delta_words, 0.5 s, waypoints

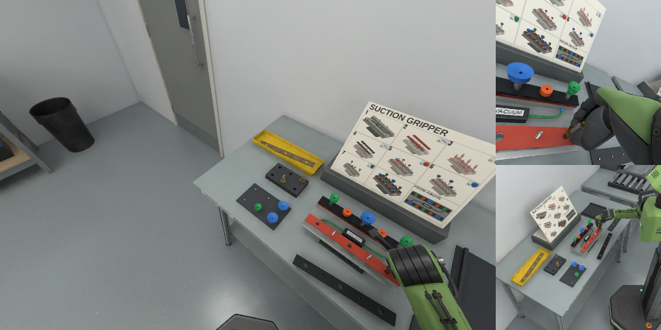R 412 615 165, 0 100 0, 95 0 32, 6, tips 16 35 124, 24 58 126, 7 55 125, -10 42 58. Base. Camera 1598, 0 74 67, 100 0 0

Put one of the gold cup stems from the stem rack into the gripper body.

R down 11 near 1 ccw 3 close 6t501507498i499495499m500499500r500499501 B500500500
